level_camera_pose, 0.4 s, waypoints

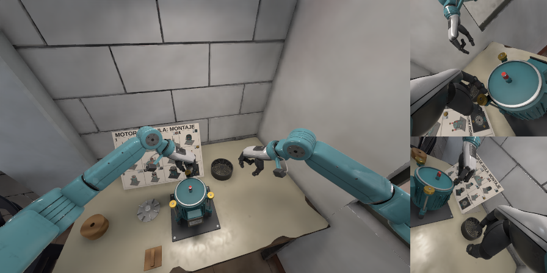R 172 446 341, -1 100 0, -69 0 73, 23, tips 15 20 124, 15 73 126, 6 43 74. L -75 475 349, 0 100 0, -97 0 -23, 5, tips -1 -34 124, 31 -63 125, 7 -45 70. Base. Camera 1432, 0 63 78, 100 0 0
R543611335499600500431500573023t500500500i500500500m500500500 L481619337500600500403500477005t500500500i500500500m500500500 B500500500

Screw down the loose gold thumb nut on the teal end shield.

L481619337500600500403500477014t516505500i484496500
